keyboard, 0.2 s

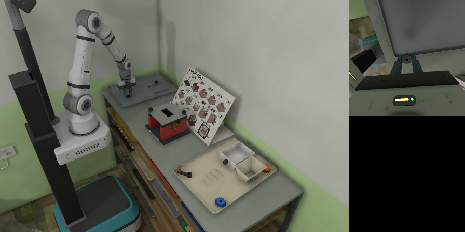R -301 942 1485, 0 100 0, 89 0 46, 25. Base. Camera 1018, 0 60 80, 100 0 0

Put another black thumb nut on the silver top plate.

> r4 w1 x25
